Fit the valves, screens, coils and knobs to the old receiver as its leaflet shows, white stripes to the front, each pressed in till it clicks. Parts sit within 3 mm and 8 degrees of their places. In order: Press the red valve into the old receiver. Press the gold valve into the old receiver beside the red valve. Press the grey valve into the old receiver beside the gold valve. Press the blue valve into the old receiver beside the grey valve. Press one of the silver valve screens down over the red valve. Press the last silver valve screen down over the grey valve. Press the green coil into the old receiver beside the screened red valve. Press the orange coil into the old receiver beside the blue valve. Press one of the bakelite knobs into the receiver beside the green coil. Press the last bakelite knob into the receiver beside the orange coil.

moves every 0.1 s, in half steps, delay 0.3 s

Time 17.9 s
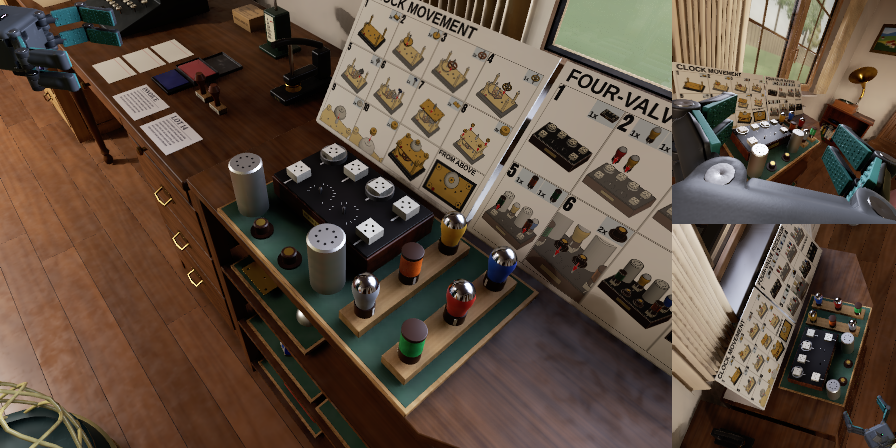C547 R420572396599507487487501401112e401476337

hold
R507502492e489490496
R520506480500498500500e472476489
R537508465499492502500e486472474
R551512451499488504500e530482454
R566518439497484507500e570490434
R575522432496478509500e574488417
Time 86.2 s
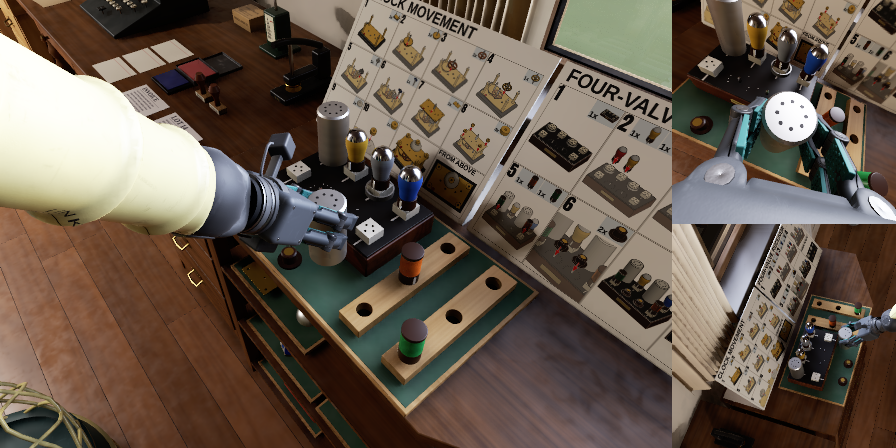C547 R497609358538571559584500446054e445481245

R542446554502422501500e552560520
R545454557500422500500e562570547
R547460558500426500500
R540472552502442501500
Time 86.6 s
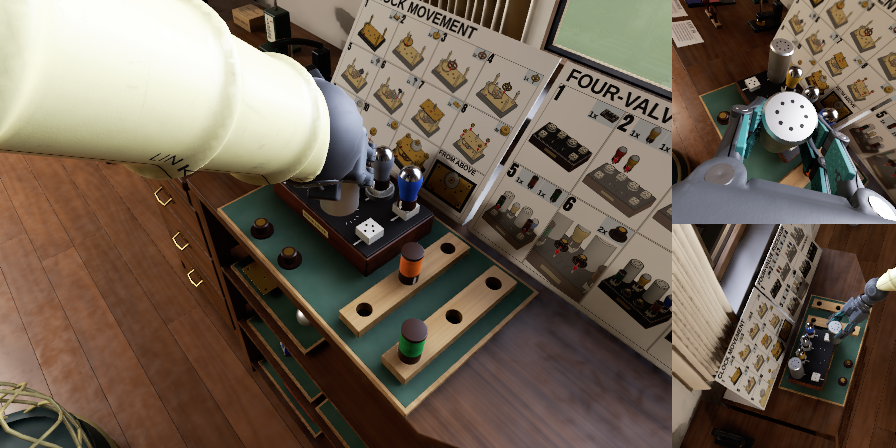C547 R503594368499571570600500502054e450488245

R531486544502460501500
R519500529502478501500
R509510516500488500500
R502512505
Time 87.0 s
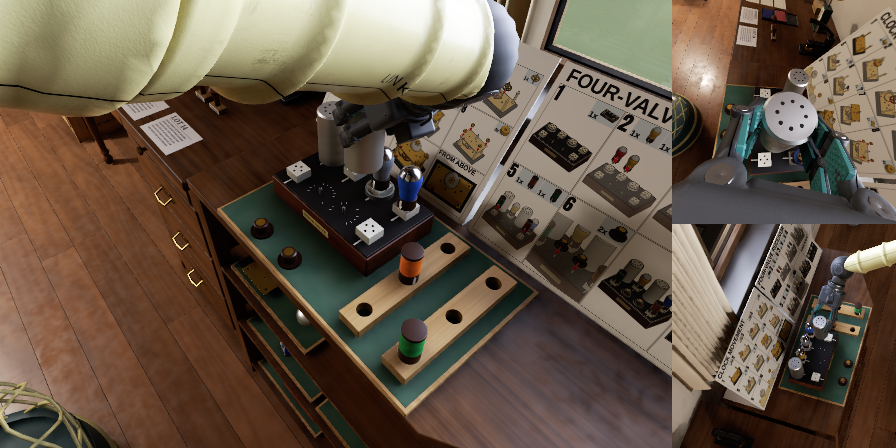C547 R512587379466571562588500548054e461501260

R500508500
R498504499
hold
R499500502
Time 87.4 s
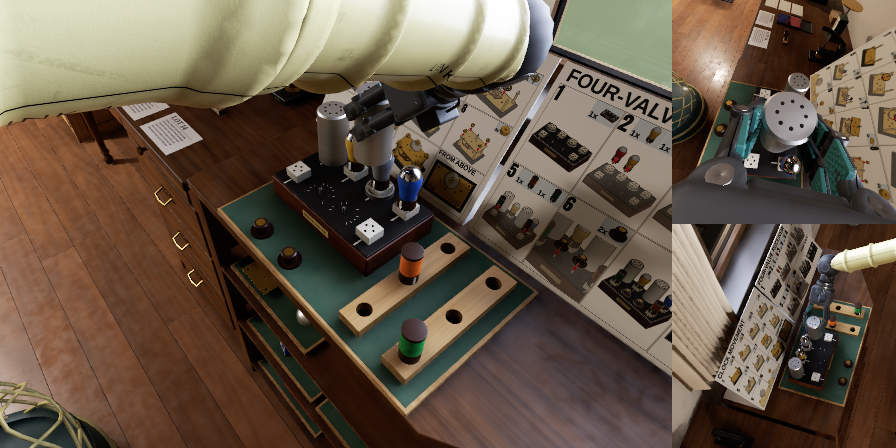C547 R515588382461571559583500555054e463504264

hold
hold
R503498510
R509496522
R513498535
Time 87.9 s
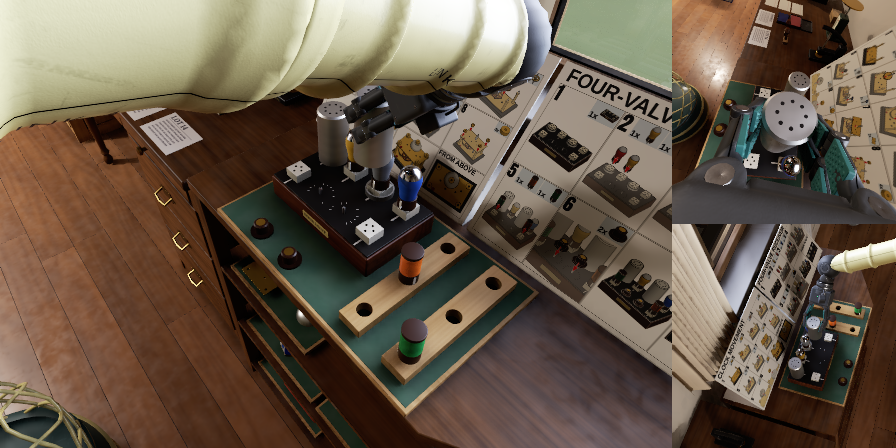C547 R515589382461571559584500555054e463505264

R516500538
R515508533
R511514528502500501500
R506530519
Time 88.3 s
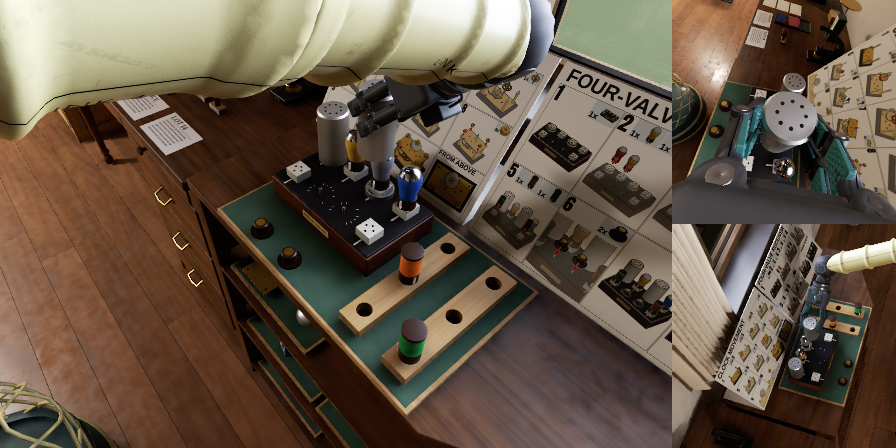C547 R517589387461571558583501555054e464507271

R505546510499502502500
R504554506499502504500
R503558503499500504500
R503558503497500503500
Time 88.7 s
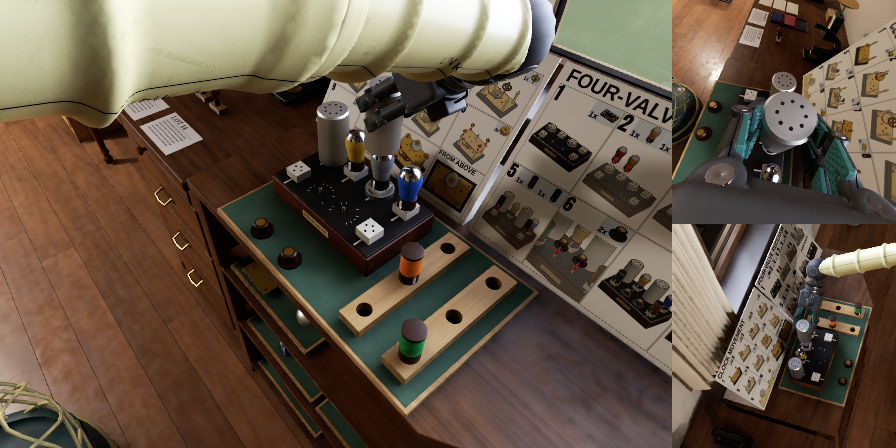C547 R519594392460571559583501555054e466512276

R503556503497500503500e516540515
R501546503497500503500
R502534501
R500520500
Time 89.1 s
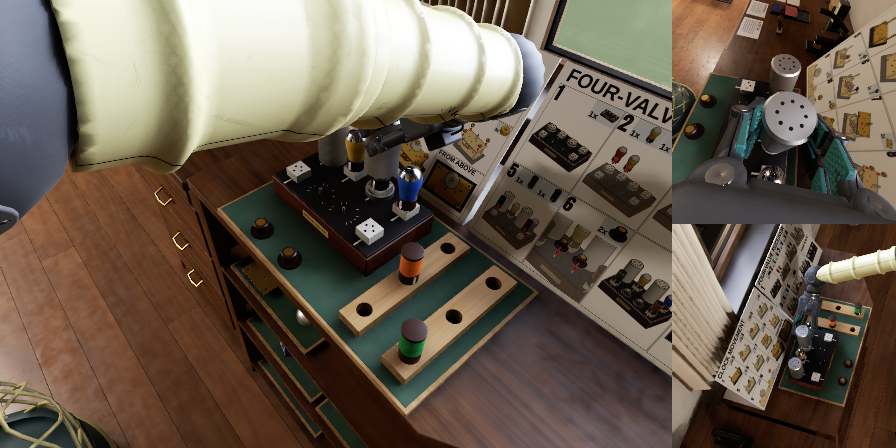C547 R520606393458571557583505555054e469520280

R500512500
R498506499
R496504499
R494502498
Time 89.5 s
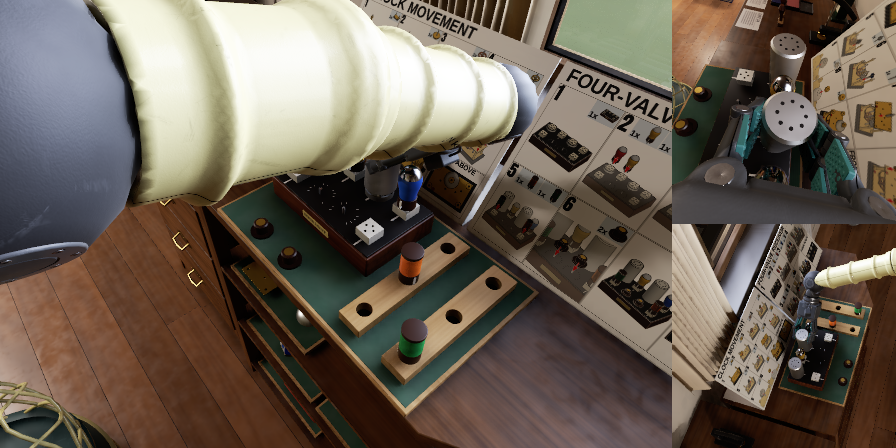C547 R521613393458571557583506555054e470523281

R493504495
R493506497501500498500
R493506497503500497500
R495508496503500497500
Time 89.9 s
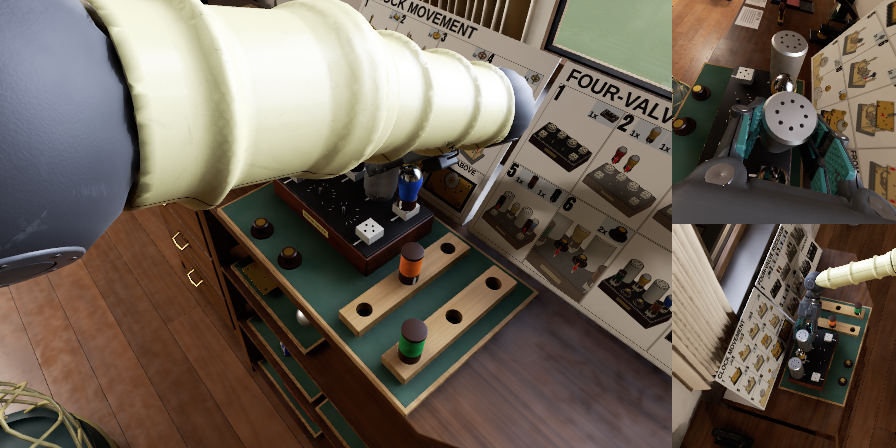C547 R520614393458571557583505555054e470523280

R496510499501500496500
hold
R498510499
hold
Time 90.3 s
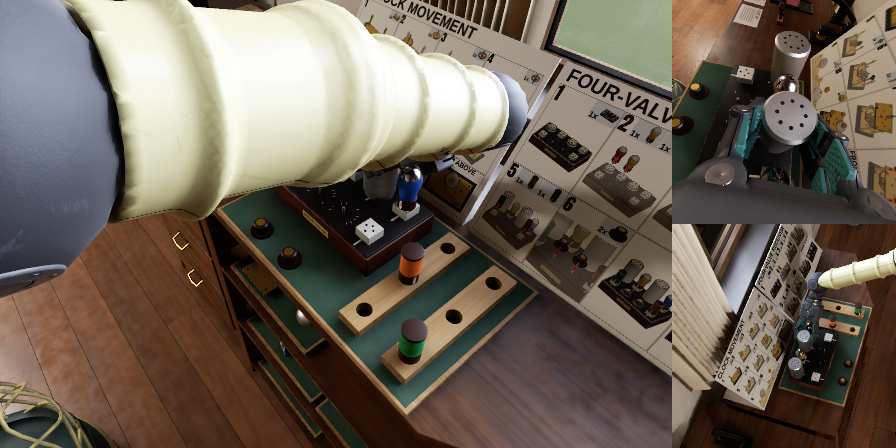C547 R519614393461570559584500555054e470522277

R498510499500500500500
R498508499
R498500499
R498490499
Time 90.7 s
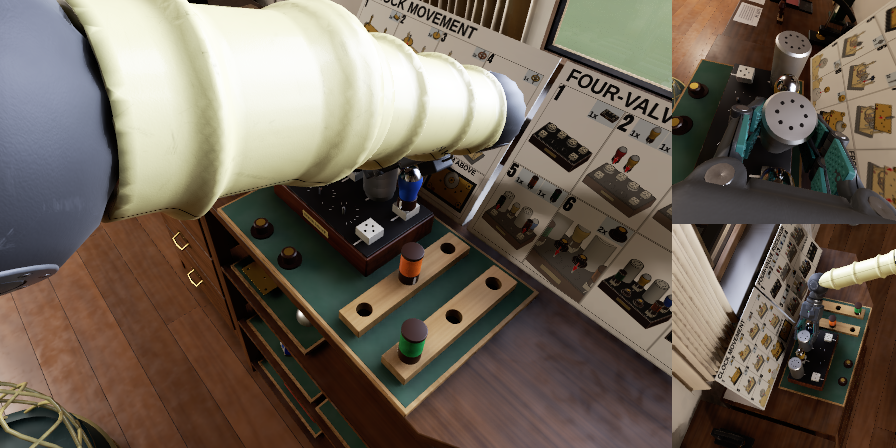C547 R519614393461570559584500555054e470522277

R495488496504500495500
R490490492508500490500
R492496493
R497500497
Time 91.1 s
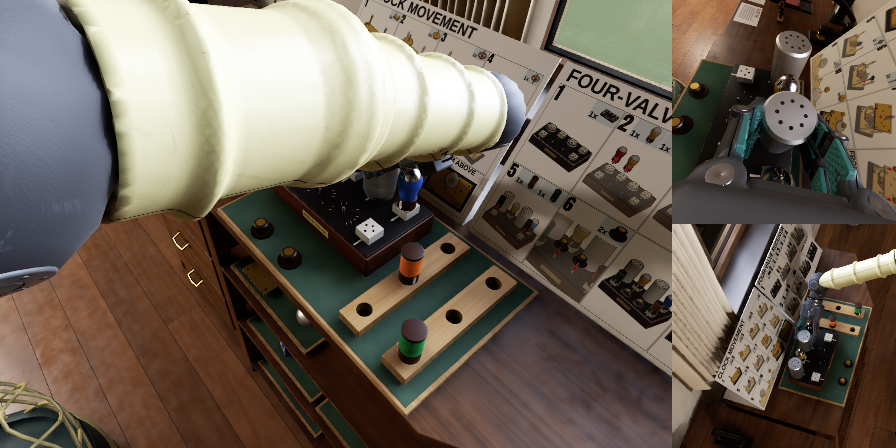C547 R519613392461571559584500555054e469520275

R499508502
R499510502
hold
R504502501
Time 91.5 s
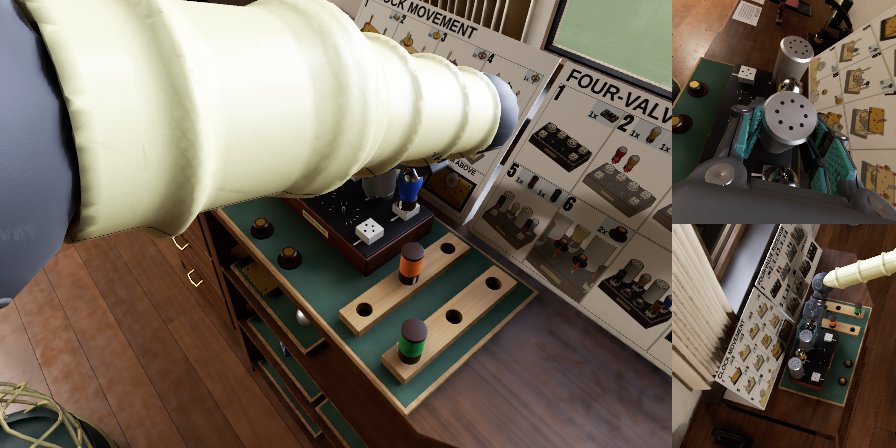C547 R518613391464570562584495555054e469519273

R505500504
R502500505
R502502505499500504500
R503502503498500506500
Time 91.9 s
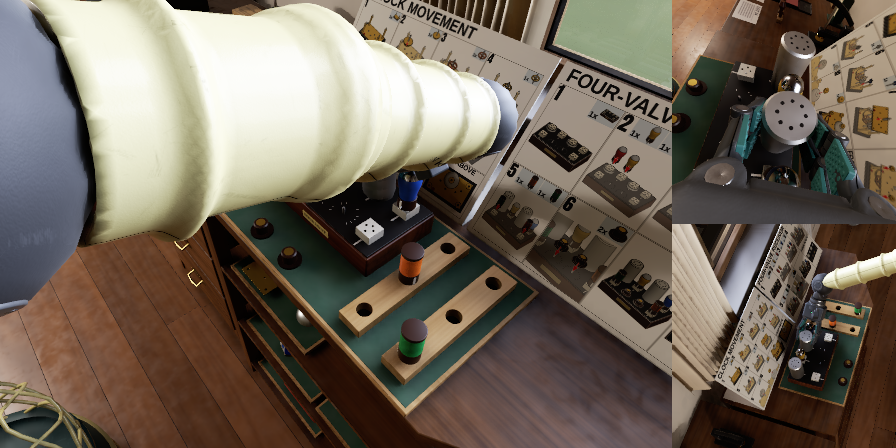C547 R519614391464570562584495555054e470521273

R503504503496500505500
R501506503496500505500
hold
hold
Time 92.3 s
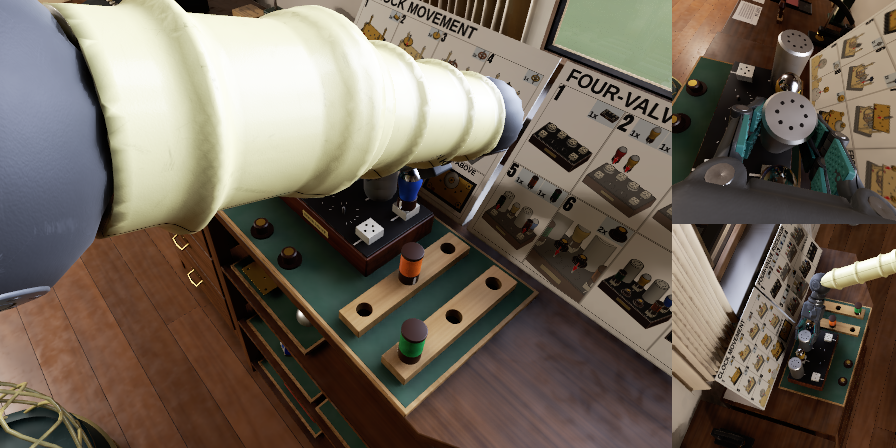C547 R519614392461570560584499555054e470522276

hold
R498504499
R499508502
R500510500
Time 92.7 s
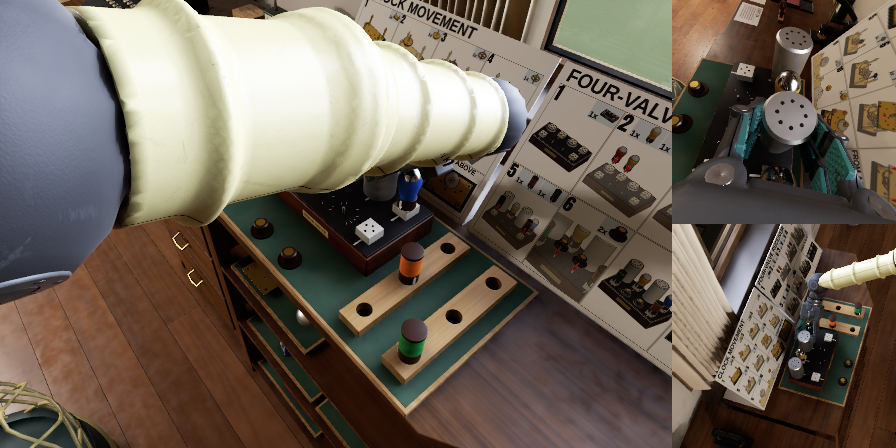C547 R520615392460570559583501555054e470523277

R500510500
hold
hold
R499506502
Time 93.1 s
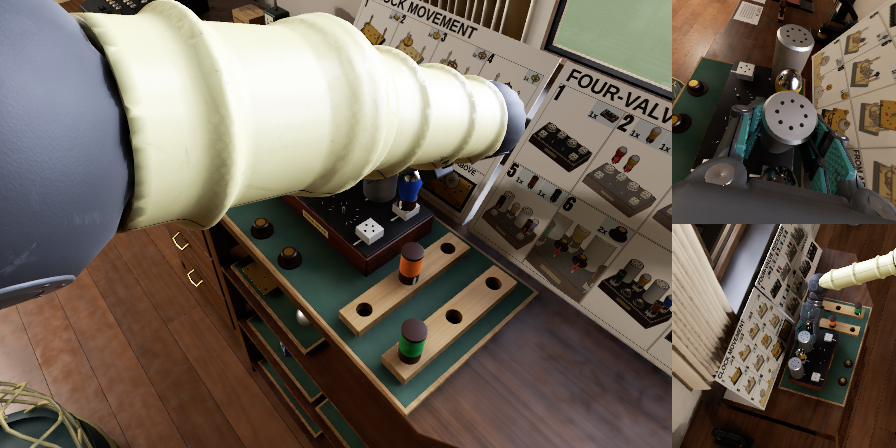C547 R520616392460570560584501555054e470523277

R499502502
R499500502
R499498502
hold
hold
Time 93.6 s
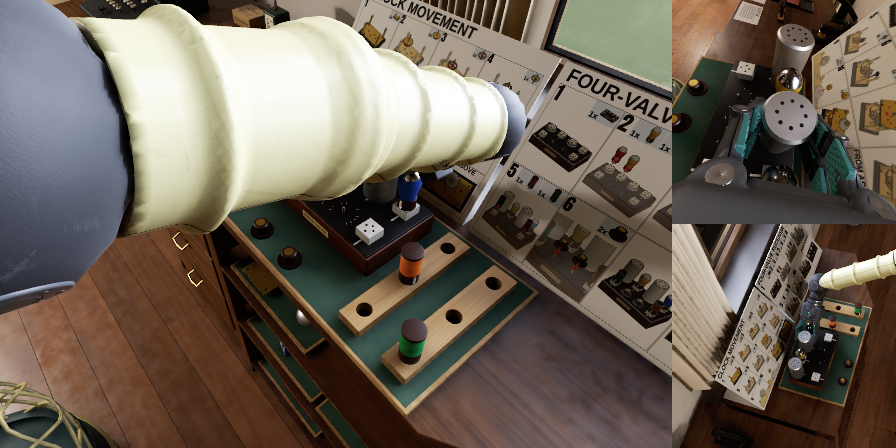C547 R520616392460570559584501555054e470523277

R499498502500500500515
R499498502500500500514
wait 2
R500490500
R500472500
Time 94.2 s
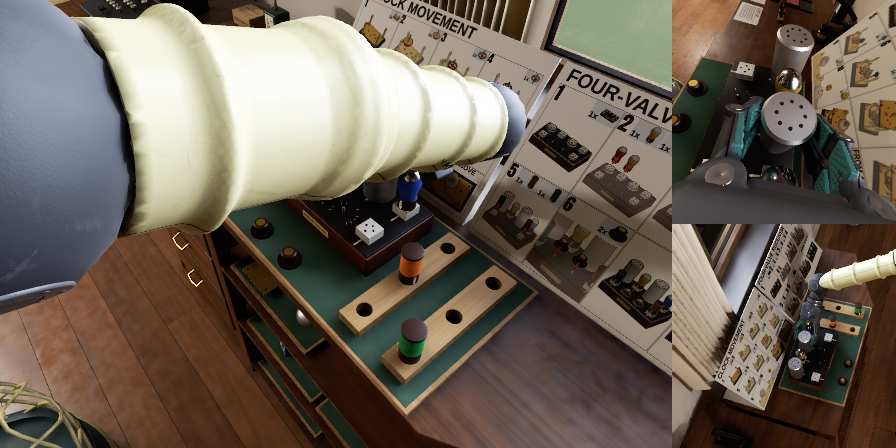C547 R520616392460570560584501555068e470523277

R498456499
R498446499
R497448490500506500500
R497460475500514500500e488462453
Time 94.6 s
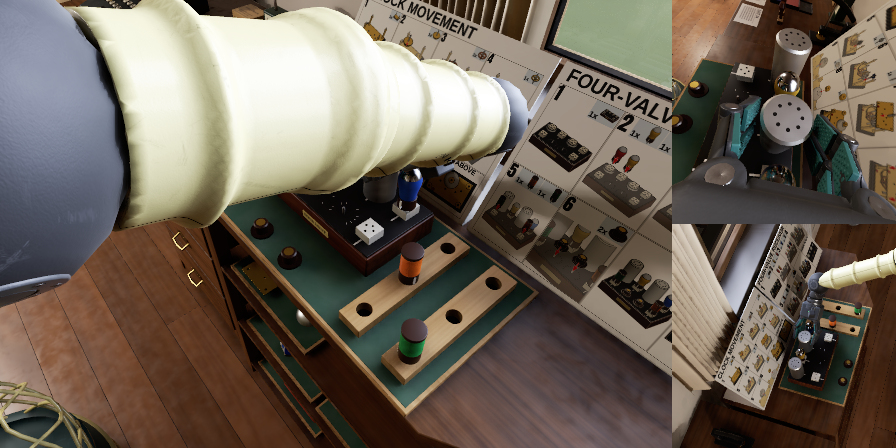C547 R520612392460570560584501555068e469520276

R493474450502530501500
R494482431502550501500
R492488418502564501500
R489492417504570501500
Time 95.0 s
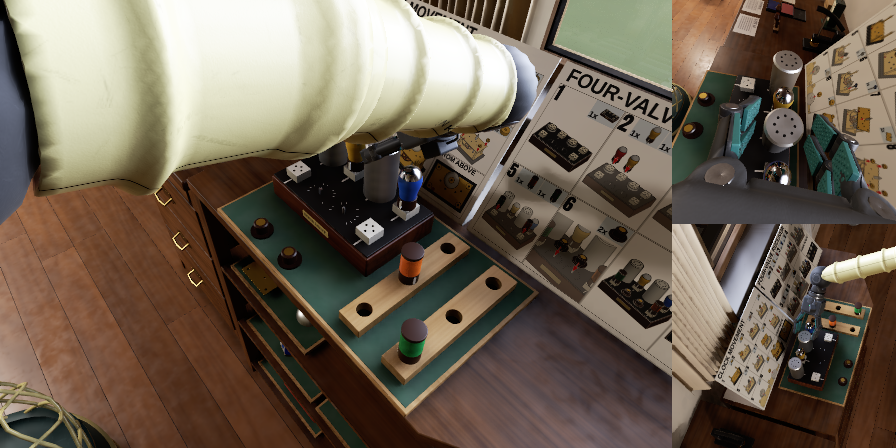C547 R519603388465570563588500548068e466512267

R490498417503572499500
R494502414503574499500
R494502414503574499500
R492504414501574498500
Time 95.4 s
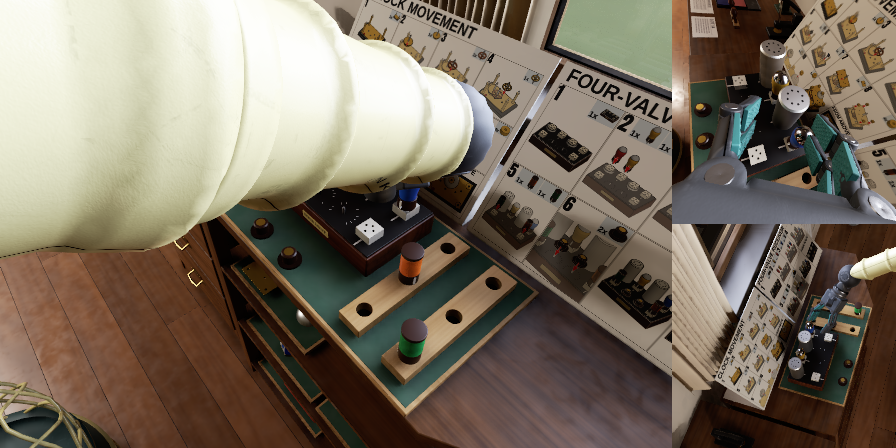C547 R517601371498568574600501502068e457497244

R492506414501574498500
R494508414501574498500e463458497
R494514414501574498500e470462517
R493518416500574496500
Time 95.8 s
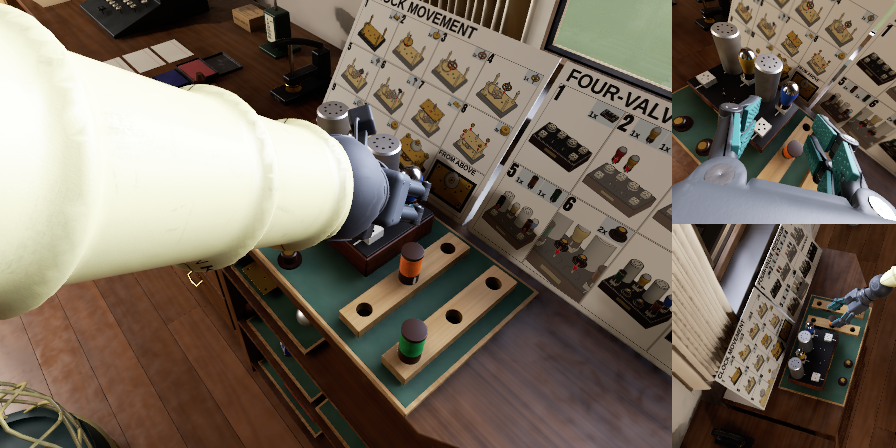C547 R516602352539566565586501448068e447486233

R492524420498570495500
R494530425497566497500
R497538441499554497500e512500554
R496540464499536497500
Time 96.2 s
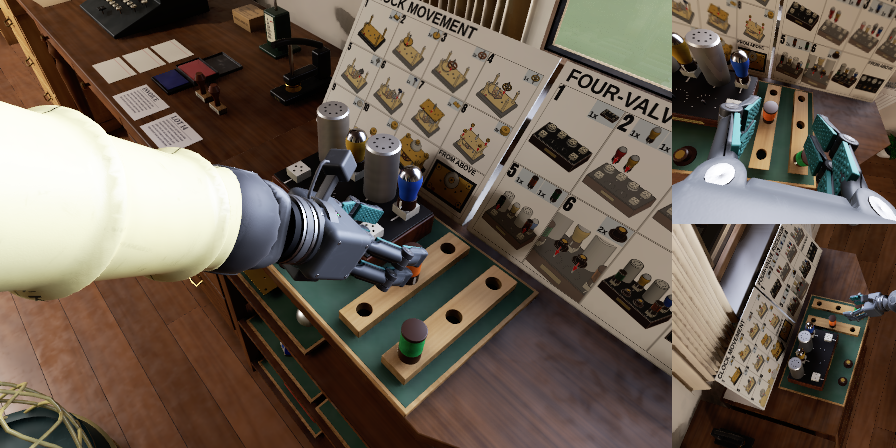C547 R514605333568564536546501411068e443481236

R500536483498520499500
R501528496
R502518501498502499500
R499510502
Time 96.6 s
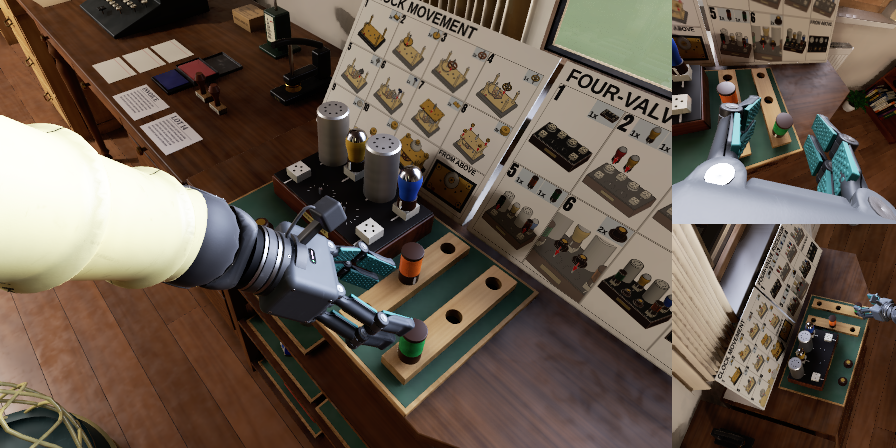C547 R513613321577563511513501401068e446483243

R499504502
R499502502
hold
hold
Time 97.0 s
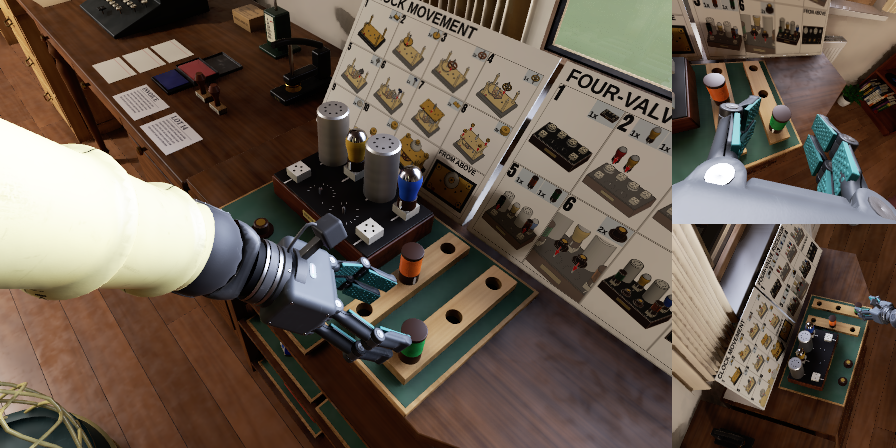C547 R513616321577563509511500401068e448485245

hold
R509510504500500500484
R519522507
R528538506
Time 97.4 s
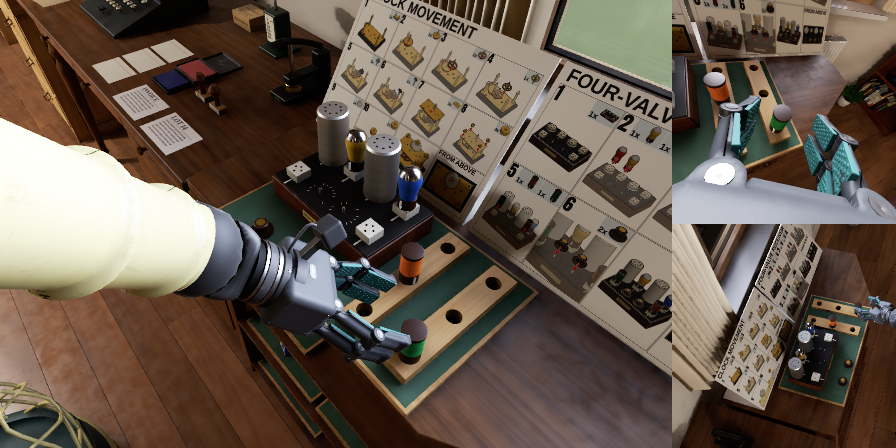C547 R513617321577563509512500401068e448485245

R530546505
R527546502e530536516
R523538502
R514528503
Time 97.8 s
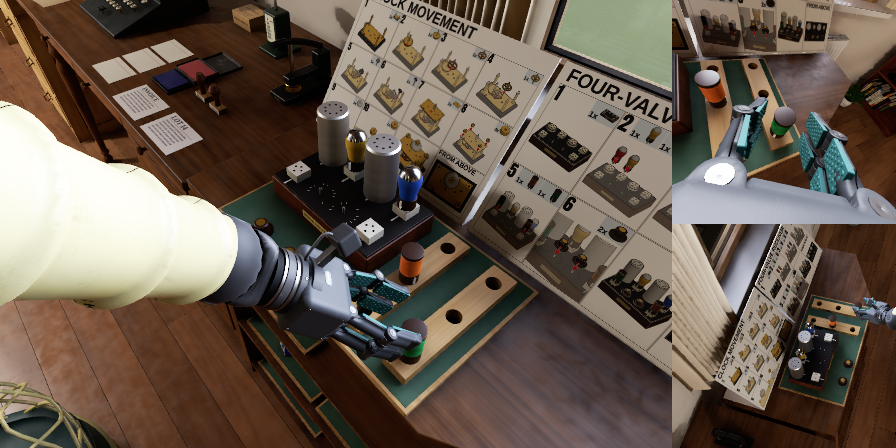C547 R519624322577563509511500401052e453492248

R510520502
R506512500
R502508501
R499504502
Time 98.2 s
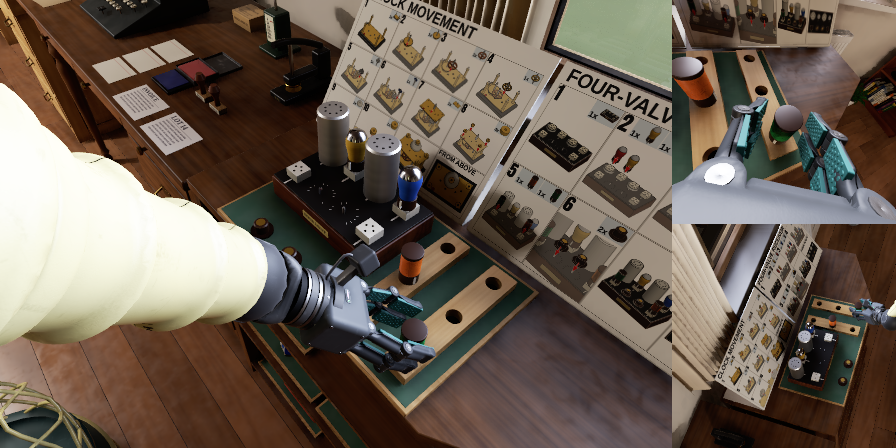C547 R523631322577563509511500401052e458497250

hold
hold
hold
R500498500500500500460
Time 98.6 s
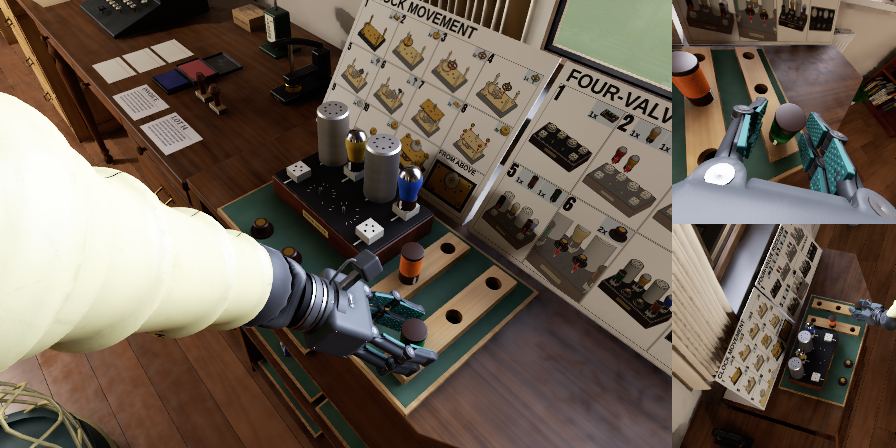C547 R523632322577563509511500401052e459498250

R500498500500500500460
R500498500500500500460
R499500502500500500490
R499500502500500500490
R497500501500500500490
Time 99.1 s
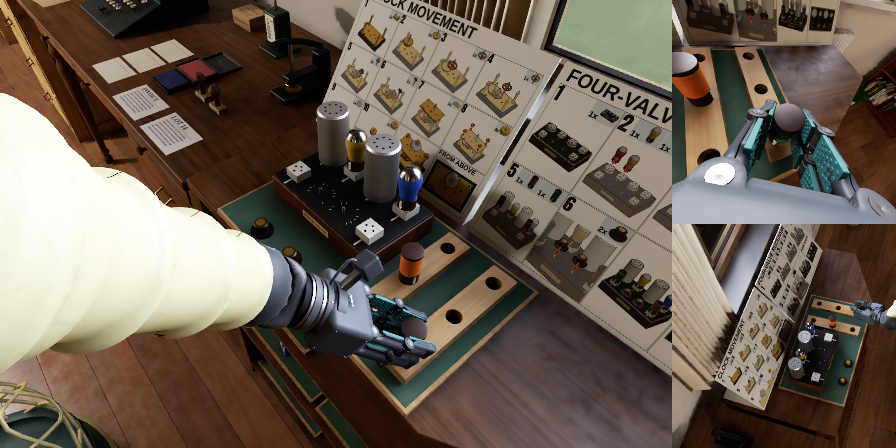C547 R523632322577563509511500401031e458498250

hold
R500500500
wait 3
R500488500
R499476502
R496466505
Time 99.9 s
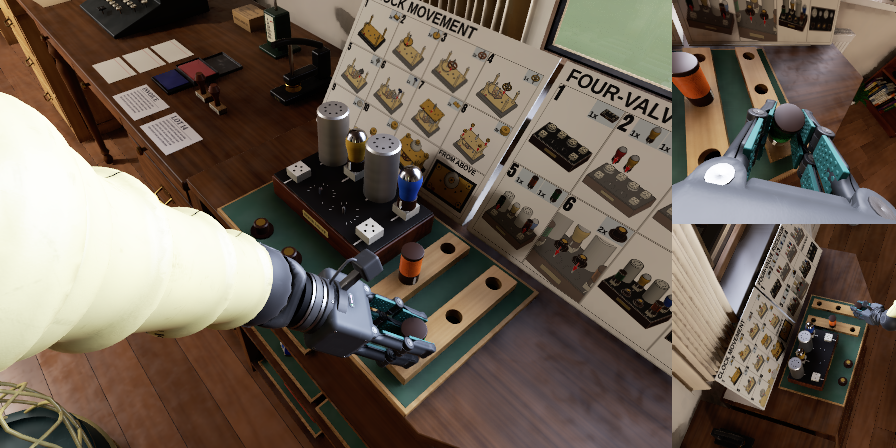C547 R523632322577563509511500401031e459498250

R491462512500498500500e480470503
R484462532500492500500e479470511
R474466552500486500500e481474521
R464466574500480500500
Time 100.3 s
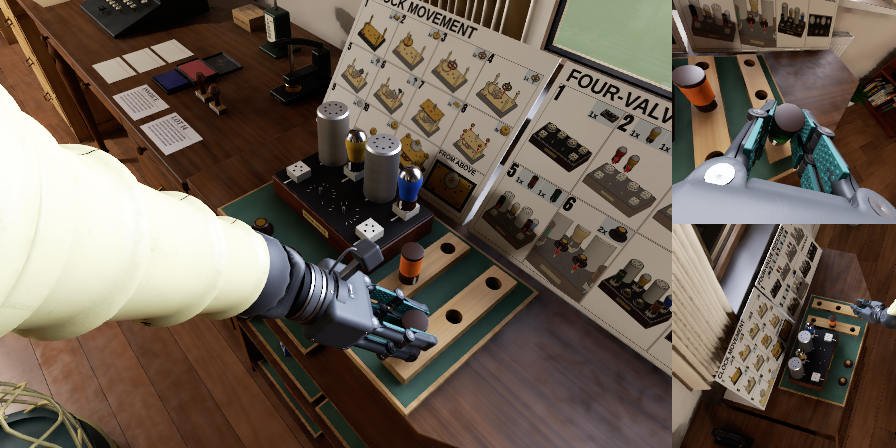C547 R522626323577563510512500401031e455494249

R456466588500472500500
R452472593500468500500
R451476595500466500500e490486526
R453478596500466500500e491488531
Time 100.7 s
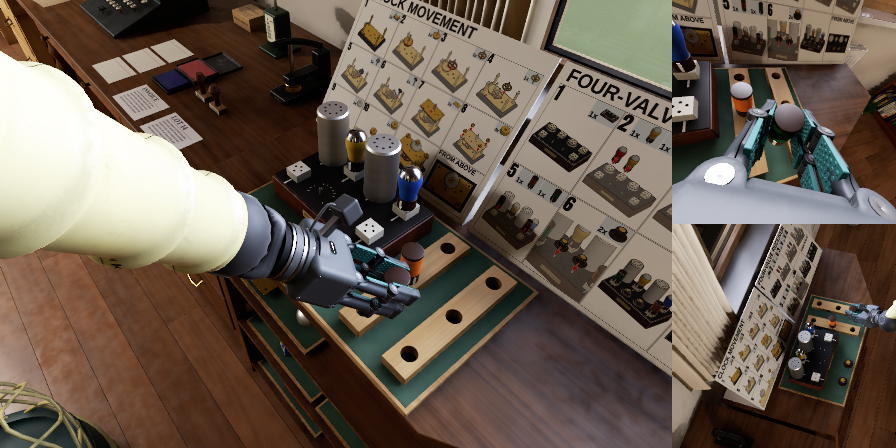C547 R515618338575563520527500404031e451488254

R451478597502466501500e494490528
R451478597502466501500e496494528
R451480597500466500500
R451484597500466500500
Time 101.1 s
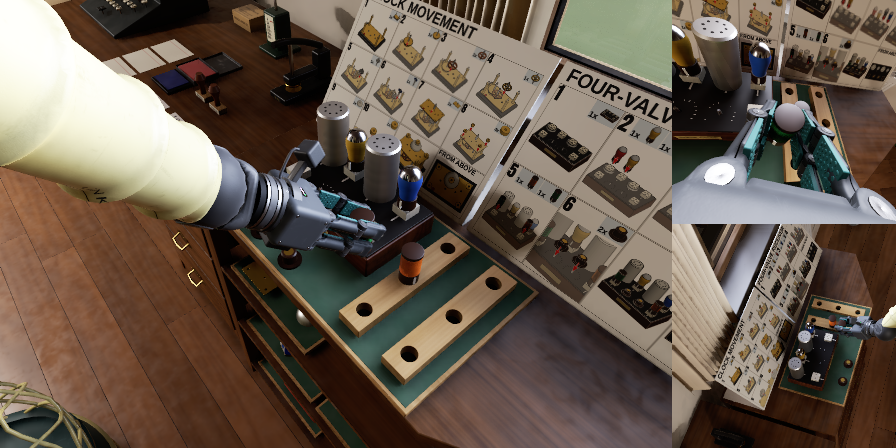C547 R505613359568563538549500413031e449485261

R451484597502466501500
R451486597502466501500e500504534
R451488595500468500500
R454494588500472500500
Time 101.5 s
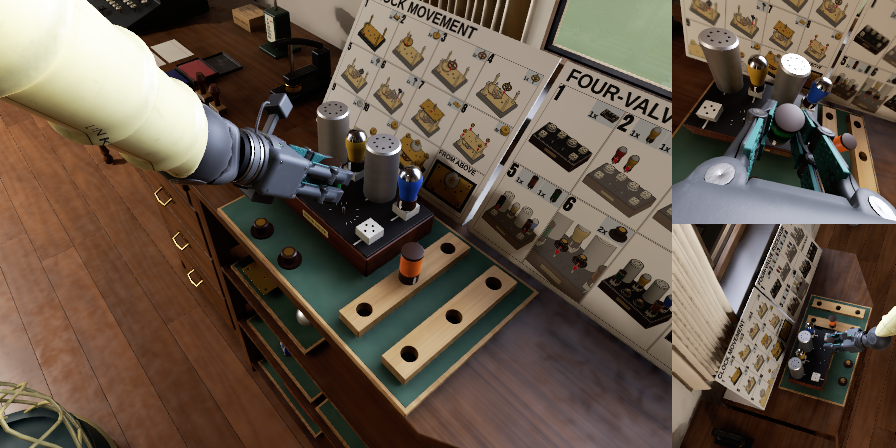C547 R494610380556563553569499428031e449485269

R462502573502478501500
R474510552502486501500
R483518534502492501500
R491520518500496500500
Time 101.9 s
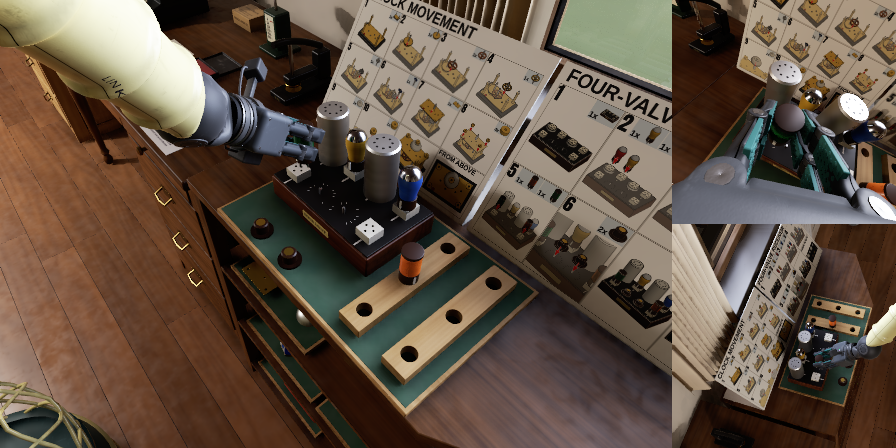C547 R484608399545563563582499443031e449486278

R498518506
R500514500
R500508500
R500504500
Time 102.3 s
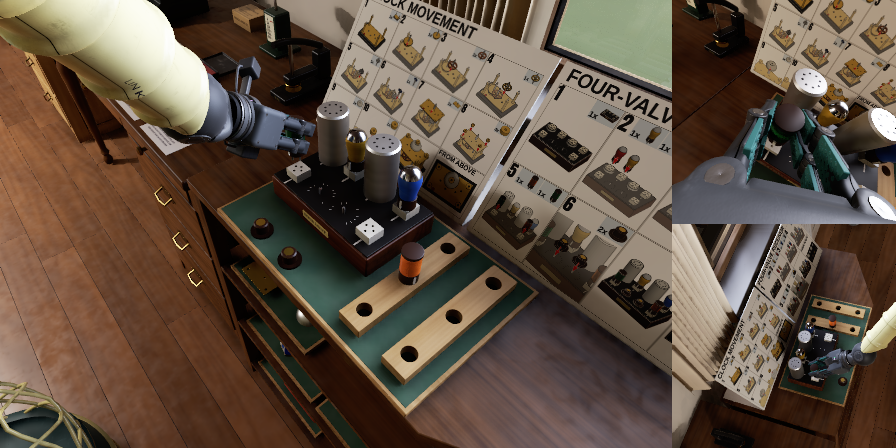C547 R482613403542563565584500446031e451490282

hold
hold
hold
hold
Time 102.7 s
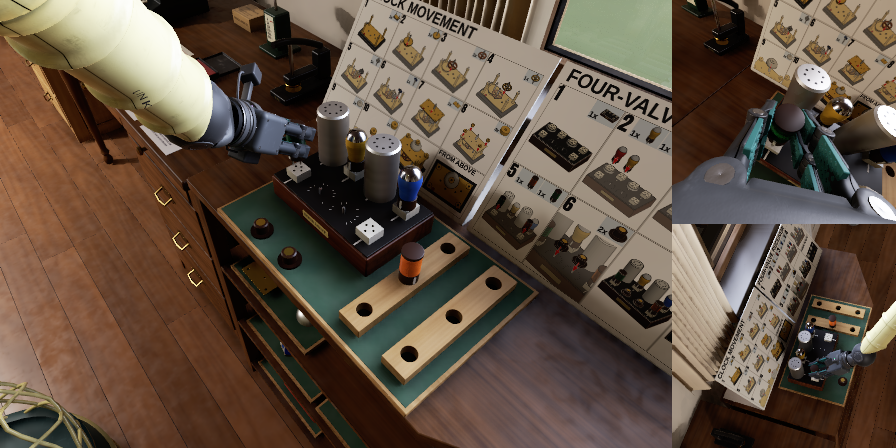C547 R482614403542563565584500446031e452492282

R499508502
R499518502502498501500
R501520503
R502514501e507510503
R498510499e502504507
R497510501e505508504
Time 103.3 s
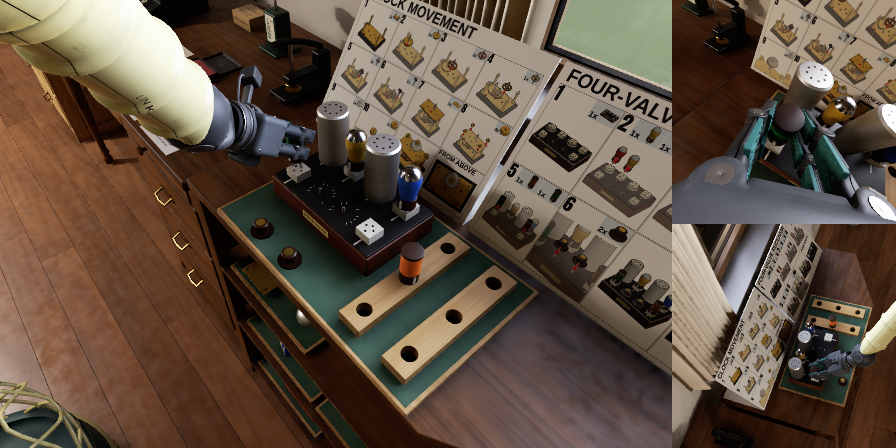C547 R482616403541563566585500447031e455495281

R499510502e506508502
Re504508500
hold
hold
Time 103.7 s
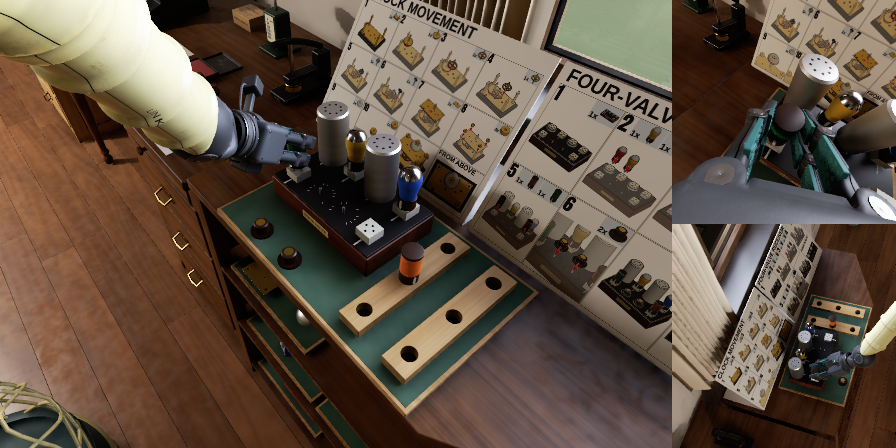C547 R482619403542563566585500447031e455496282

R500502500
R500506500
R500510500
R500510500
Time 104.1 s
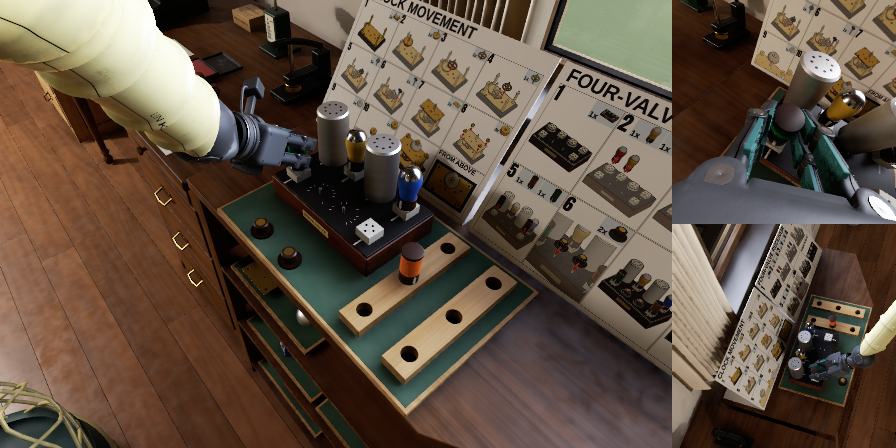C547 R482619403541563566585500447031e455496282

R499510502
R499512502
R499512502
hold
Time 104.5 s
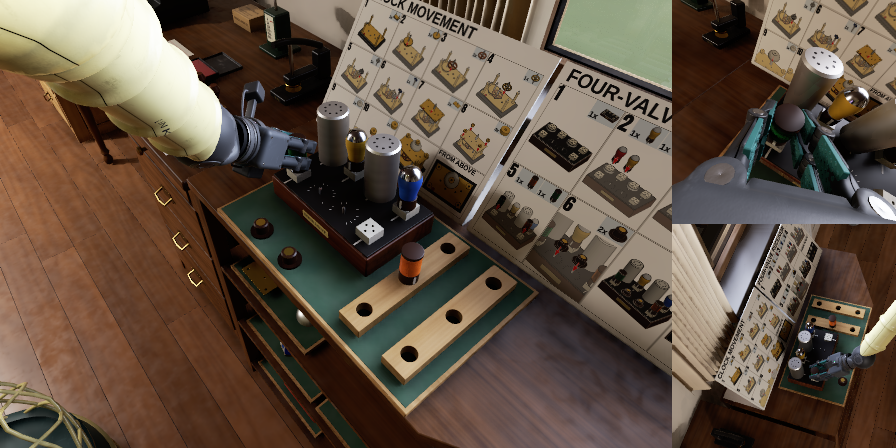C547 R482621403542563566585500447031e457498282

hold
R499506502
R500502500
R500498500
hold
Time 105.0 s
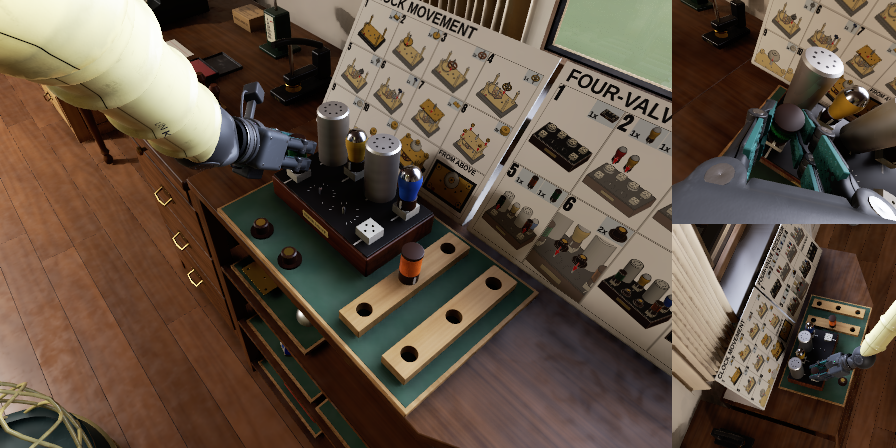C547 R482621403542563566585500447030e457498282

hold
R499496502500500500515
R499496502500500500511
hold
R498500499
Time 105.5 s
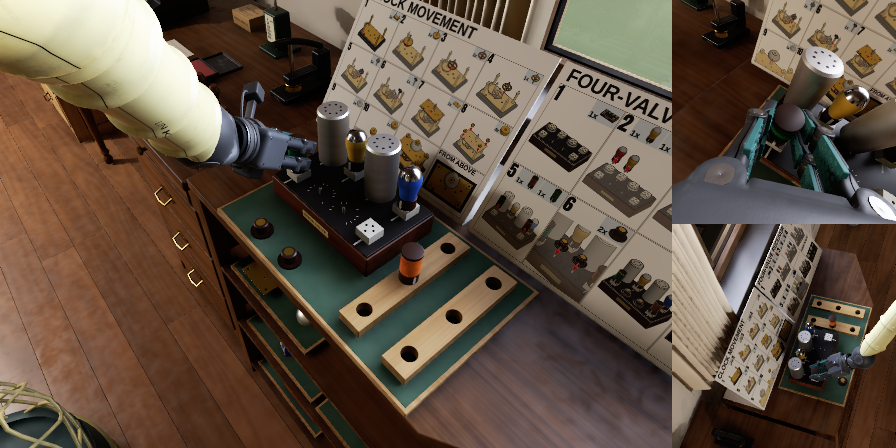C547 R482621403542563566585500447031e457498282

R498492499
R500474500
R501452498500498500500
R502438494500496500500
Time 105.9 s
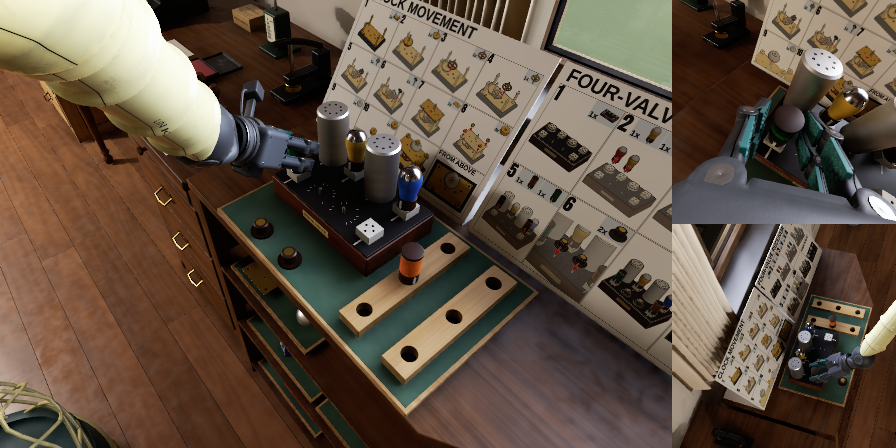C547 R482620403542563566585500447042e456497282

R513434483500492500500
R528442466499488502500
R543458448499482502500
R554474431500476500500
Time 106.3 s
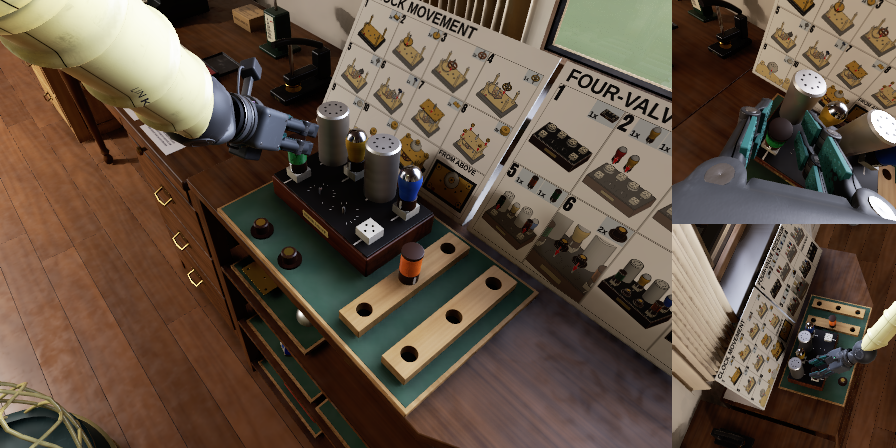C547 R483608402539562567586500449042e451489276

R562488421500472500500
R566500416500472500500
R565506418500472500500
R563512419500472500500
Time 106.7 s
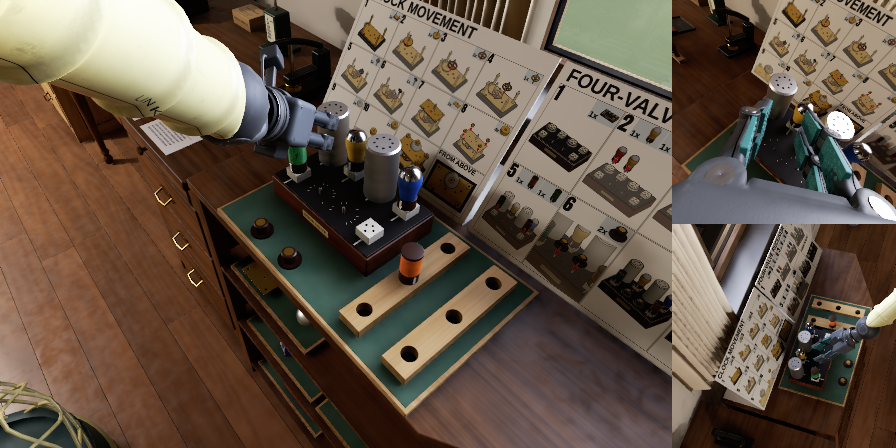C547 R494601388528563573593500464042e453490256

R563514419500470500500e523560417
R564518420500472500500e520562424
R565522418500472500500e519562437
R562522421500472500500e518560447
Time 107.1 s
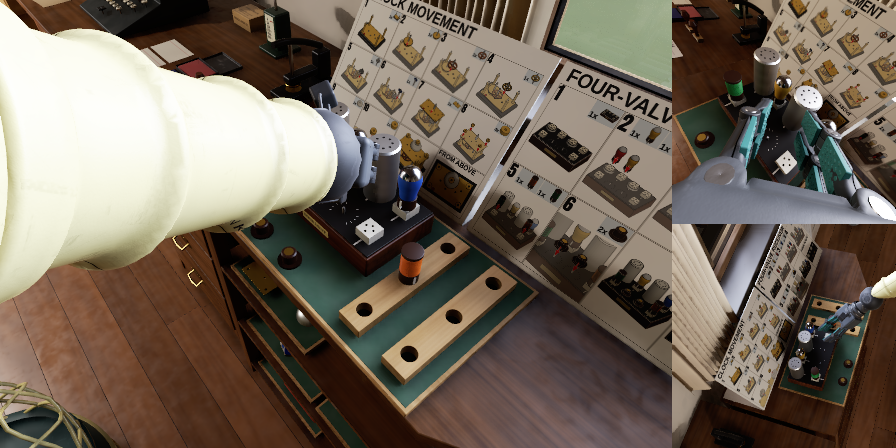C547 R508603370511563577599500485042e457501235

R558524426497474501500e517558460
R553526432498478499500e517554472
R544526446500484500500
R529528462500490500500
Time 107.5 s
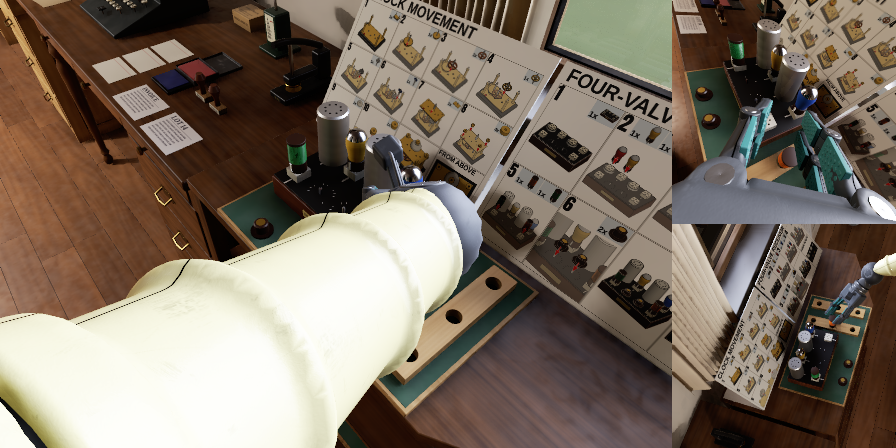C547 R522608352495563578600500506042e461514223

R517526478500494500500
R505520491
R501516498
R499510502
